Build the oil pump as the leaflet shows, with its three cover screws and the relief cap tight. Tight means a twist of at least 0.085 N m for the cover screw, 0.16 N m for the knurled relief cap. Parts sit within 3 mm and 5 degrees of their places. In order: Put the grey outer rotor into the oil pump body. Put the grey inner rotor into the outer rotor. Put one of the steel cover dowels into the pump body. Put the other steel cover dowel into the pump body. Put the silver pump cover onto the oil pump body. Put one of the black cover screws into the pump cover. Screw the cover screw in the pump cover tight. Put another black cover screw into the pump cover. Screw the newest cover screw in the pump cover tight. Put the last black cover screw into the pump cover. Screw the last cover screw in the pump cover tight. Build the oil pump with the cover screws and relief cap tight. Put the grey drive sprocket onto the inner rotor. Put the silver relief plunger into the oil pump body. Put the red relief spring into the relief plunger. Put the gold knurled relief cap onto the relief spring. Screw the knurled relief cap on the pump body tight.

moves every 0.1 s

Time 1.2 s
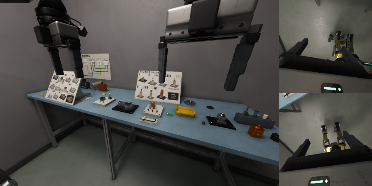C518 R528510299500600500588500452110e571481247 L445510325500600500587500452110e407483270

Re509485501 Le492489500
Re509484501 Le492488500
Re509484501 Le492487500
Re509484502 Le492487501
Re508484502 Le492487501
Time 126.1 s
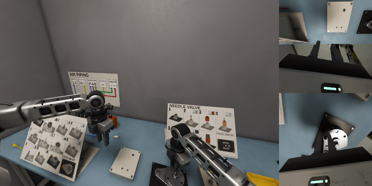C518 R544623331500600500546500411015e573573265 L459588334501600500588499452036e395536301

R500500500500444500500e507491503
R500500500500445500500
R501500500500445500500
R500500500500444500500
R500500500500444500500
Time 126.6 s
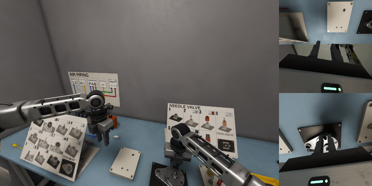C518 R544623331500600500600500493015e576569266 L459587334501600500588499452036e395536301

R500500500500444500500
R500500500500444500500e505490503
R500500500500444500500
R500500500500444500500
R500500500500444500500
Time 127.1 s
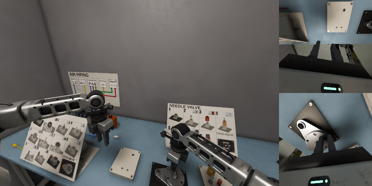C518 R544623331500600500557500582015e578565267 L459587334501600500588499452036e395536301

R500500500500444500500
R500500500500445500500
R500500500500445500500
R500500500500444500500
R500500500500444500500e502492502
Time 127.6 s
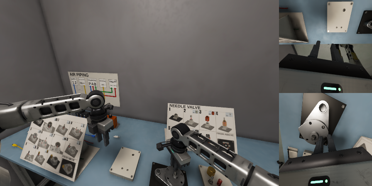C518 R544623331500600500459500591015e579563268 L459587334501600500587499452036e395536301

R500499500500444500500
R500499500500444500500
R500500500500444500500
R500500501500444500500
R500500501500448500500
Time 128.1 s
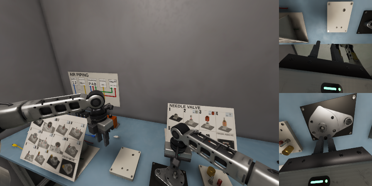C518 R544623331500600500401500512015e579560269 L459587334501600500587499452036e395536301

R500500500500467500500
hold
R500500500500498500500
hold
hold
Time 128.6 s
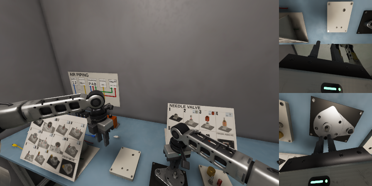C518 R544623331500600500402500482015e579559269 L459587334501600500588499452036e395536301

R500500500500500500485
hold
hold
hold
R500500500500504500500
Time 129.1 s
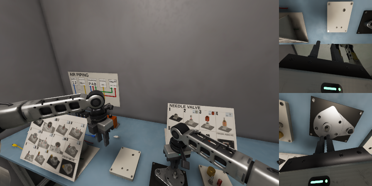C518 R544623331500600500402500483009e579559269 L459587334501600500588499452036e395536301

R500500500500523500500e500500500
R500500500500544500500
R500500500500554500500
R500500500500556500500e500503499
R500500500500556500500
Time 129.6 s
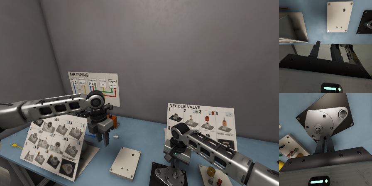C518 R544623331500600500421500562009e579560269 L459587334501600500588499452036e395536301

R499500500500556500500
R499500500500556500500
R499500500500556500500
R499500500500556500500e499503499
R499500500500556500500
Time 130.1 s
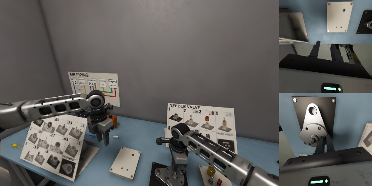C518 R544623331500600500513500599009e578563268 L459587334501600500588499452036e394536301

R499500500500556500500
R499500500500556500500
R499500501500556500500
R499499501500556500500
R499499501501556500500e498504499
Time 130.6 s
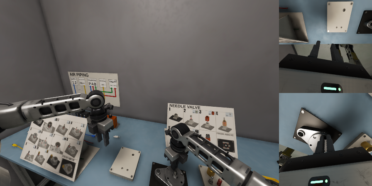C518 R544623331500600500592500540009e577567267 L459587334501600500588499452036e395536301

R499499501501556500500
R500499501501556500500
R500499501500556500500
R500499501500556500500
R500500501501556500500
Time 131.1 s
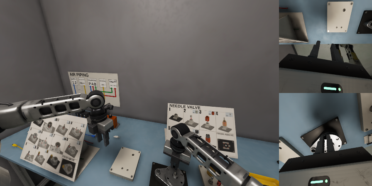C518 R544623331500600499581500442009e574570266 L459587334501600500587499452036e395536301

R500500501501556500500e497506498
R500500501500556500500
R500500501500556500500
R500500501500556500500
R500500501501556500500
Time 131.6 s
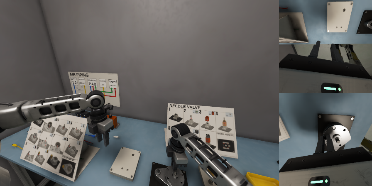C518 R544623331500600499492499400009e571574265 L459587334501600500588499452036e395536301

R500500500501552500500e496506499
R500500500500533500500
R500500500500513500500
hold
hold
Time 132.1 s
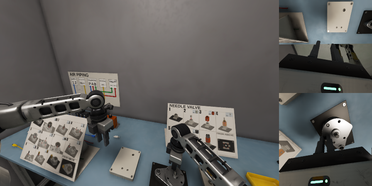C518 R544623331500600500453500412009e570576264 L459587334501600500588499452036e395536301

R500500500500499500515
R500500500500499500506
hold
R500500500
R500500500500497500500
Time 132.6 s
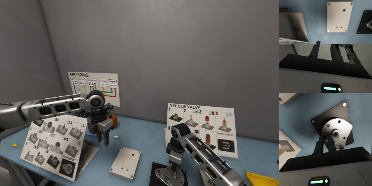C518 R544623331500600500454500411015e570576264 L459587334501600500588499452036e395536301

R500500500500477500500
R500500500500456500500
R500499500500446500500
R500499500500445500500
R501500500500444500500
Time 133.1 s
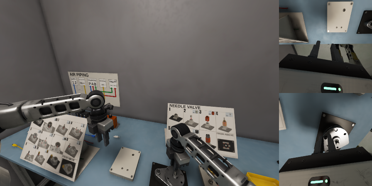C518 R544623331500600500535500406015e572573265 L459587334501600500588499452036e395536301

R501500500500444500500e508490502
R500500500500444500500
R500499500500444500500
R500500500500444500500
R500500500500444500500
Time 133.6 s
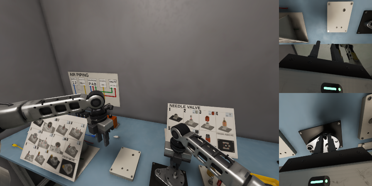C518 R544623331500600501598500482015e576569266 L459588334501600500587499452036e395536301

R500500500500444500500
R500500500500444500500
R500500500500444500500e504491503
R500500500499444500500
R500500500500444500500
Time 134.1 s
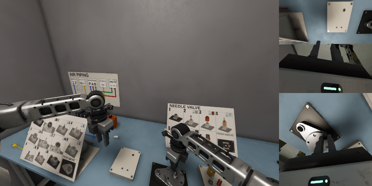C518 R544623331500600500573500568015e577565267 L459588334501600500588499452036e395536301

R500500500500444500500
R501500500500444500500
R500499500500444500500
R500500500500444500500
R500500500500444500500e503492502
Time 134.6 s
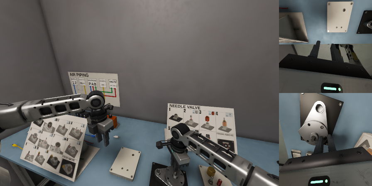C518 R544623331500600500469500595015e578563268 L459588334501600500588499452036e395536301

R500500500500444500500
R500500500500444500500
R500500500500444500500
R500500501500444500500
R500500500500444500500
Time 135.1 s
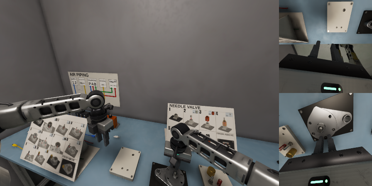C518 R544623332500600500403500522015e579560269 L459587334501600500588499452036e395536301

R499500500500448500500
R500500500500467500500e502495500
R500500500500487500500
hold
hold
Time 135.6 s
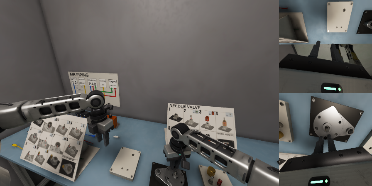C518 R544623331500600500402500482015e579558269 L459587334501600500588499452036e395536301

R500500500500501500485
hold
hold
hold
R500500500500503500500
R500500500500521500500
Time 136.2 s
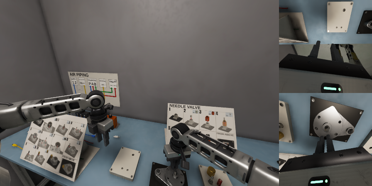C518 R544623331500600500401500483009e579558269 L459587334501600500587499452036e395536301

R500500500500541500500
R500500500500551500500
R500500500500553500500
R500500500500553500500e500502499
R500500500500552500500
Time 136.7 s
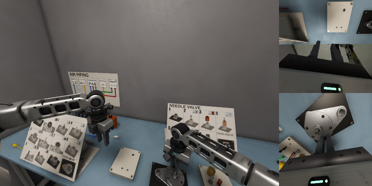C518 R544623331500600500425500566009e579561269 L459587334501600500588499452036e395536301

R500500500500552500500
R500500500500553500500
R500500500500553500500
R500500500500553500500
R500500500500553500500e499503499
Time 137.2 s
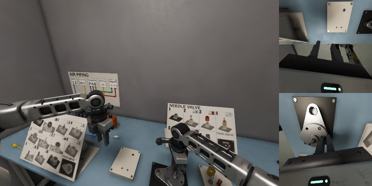C518 R544623331500600500512500599009e578564268 L459587334501600500588499452036e395536301

R500500500500553500500
R500500500500552500500
R500500500500552500500
R500500501500553500500
R500500501500553500500
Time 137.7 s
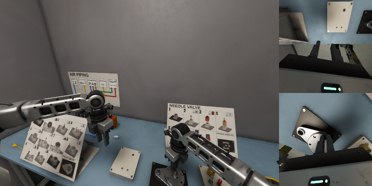C518 R544623331500600500583500555009e577567267 L459587334501600500588499452036e395536301

R500500501500553500500e498504499
R500500501500553500500
R500500501500552500500
R500500501501552500500
R500499501501553500500
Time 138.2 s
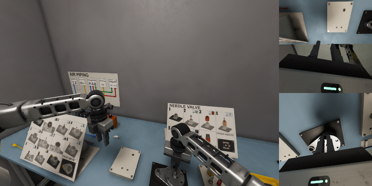C518 R544623331500600500593500462009e575570266 L459587334501600500588499452036e395536301

R500499501500553500500e496505499
R500499501500553500500
R500499501500553500500
R500499501500553500500
R500499500500552500500
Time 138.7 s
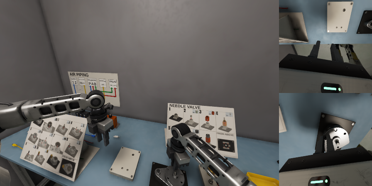C518 R544623331500600500511500401009e572574265 L459587334501600500588499452036e395536301

R500499500500552499500e495505498
R500499501500549499514
R499499501501532500506
hold
R500501499500502500500
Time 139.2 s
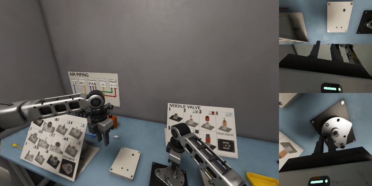C518 R544623332500600500447500415015e570576264 L459587334501600500587499452036e395536301

hold
hold
R500500500
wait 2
R500490500
R501481500500498500500
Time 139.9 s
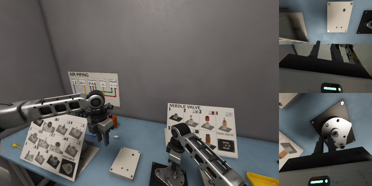C518 R544623331500600500447500415015e570576265 L459587334501600500588499452036e395536301

R507476497500489500500
R514477493500477500507
R522485489500465500500
R527495486500457500500e531495489
R530500485500453500500
